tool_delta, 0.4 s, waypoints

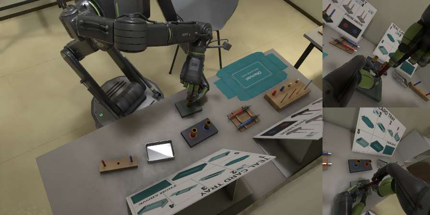R 145 760 581, 0 100 0, -22 0 -98, 4, tips 15 37 124, 24 58 125, 6 54 124, -10 43 56, -22 42 51. L 150 833 585, -56 31 -76, -80 0 59, 0, tips 16 -37 124, 16 -57 125, 7 -45 63, -10 -43 56, -22 -41 51. Base. Camera 1640, 2 84 54, 100 -3 0

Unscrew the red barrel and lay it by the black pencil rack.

R499500500501501443496t500511496i499493498m500497499r500500500l500500500 L500500500t501488496i502510497m500500500r500500500l501501501 B500500500
